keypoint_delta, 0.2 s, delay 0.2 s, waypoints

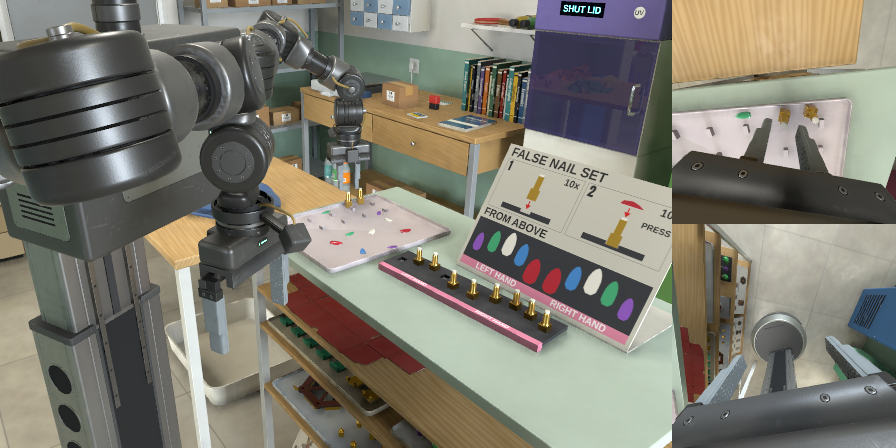R -106 392 612, 0 100 0, -49 0 -87, 110. L 31 567 1563, 0 100 0, 96 0 28, 34. Base. Camera 1489, 0 40 92, 100 1 0

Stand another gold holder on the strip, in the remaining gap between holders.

R499500499 L502535500503501501495501499 B500500501
